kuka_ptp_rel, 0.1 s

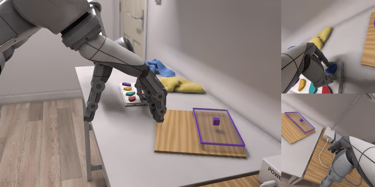R joints 61 92 -23 136 89 -89 63, 503 -329 1022, 0 0 -100, 100 0 0, 104, tips 9 -10 133, 25 112 135, 7 113 135, -11 113 131. L joints 117 57 -125 125 64 -69 131, 637 217 830, 3 2 -100, -81 -59 -4, 14, tips 15 -30 133, 17 -72 135, 7 -48 68, -11 -46 60. Torso joints 509. Base. Camera 469 -774 1235, 14 92 -37, 99 -14 2

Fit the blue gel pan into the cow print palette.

L: PTP_REL {A1 0.15, A2 0.13, A3 0.03, A4 0.20, A5 0.09, A6 -0.10, A7 -0.01}
L: GRIP(19.5)
